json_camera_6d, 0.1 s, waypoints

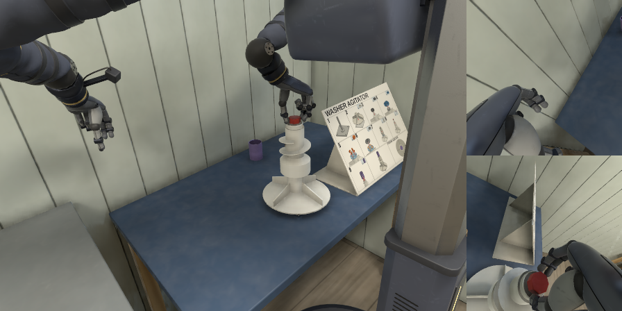R 184 -112 859, 11 89 44, 96 -21 20, 36, tips 15 19 125, 24 70 126, 7 69 126, -10 41 66, -21 39 59. L -337 -43 767, 11 89 44, 18 42 -89, 68, tips 15 -5 124, 24 -88 125, 6 -88 125, -10 -40 66, -22 -39 59. Base. Camera 587, -11 -89 -44
{"right": {"position": [0.184, -0.112, 0.859], "rotation": [-0.267, -0.402, 0.876, 0.958, -0.210, 0.196], "gripper": 0.036, "thumb": [0.015, 0.019, 0.125], "index": [0.024, 0.070, 0.126], "middle": [0.007, 0.069, 0.126], "ring": [-0.010, 0.041, 0.066], "little": [-0.021, 0.039, 0.059]}, "left": {"position": [-0.337, -0.043, 0.767], "rotation": [0.977, -0.178, 0.118, 0.183, 0.417, -0.890], "gripper": 0.068, "thumb": [0.015, -0.005, 0.124], "index": [0.024, -0.088, 0.125], "middle": [0.006, -0.088, 0.125], "ring": [-0.010, -0.040, 0.066], "little": [-0.022, -0.039, 0.059]}, "base": [0.000, 0.000, 0.000]}

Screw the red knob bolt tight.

{"right": {"position": [0.184, -0.112, 0.859], "rotation": [-0.311, -0.393, 0.865, 0.944, -0.230, 0.235], "gripper": 0.033, "thumb": [0.015, 0.019, 0.124], "index": [0.024, 0.065, 0.126], "middle": [0.007, 0.065, 0.126], "ring": [-0.010, 0.041, 0.065], "little": [-0.021, 0.039, 0.059]}, "left": {"position": [-0.337, -0.043, 0.767], "rotation": [0.978, -0.177, 0.114, 0.179, 0.419, -0.890], "gripper": 0.069, "thumb": [0.015, -0.006, 0.124], "index": [0.024, -0.088, 0.125], "middle": [0.006, -0.088, 0.125], "ring": [-0.010, -0.040, 0.065], "little": [-0.021, -0.039, 0.060]}, "base": [0.000, 0.000, 0.000]}
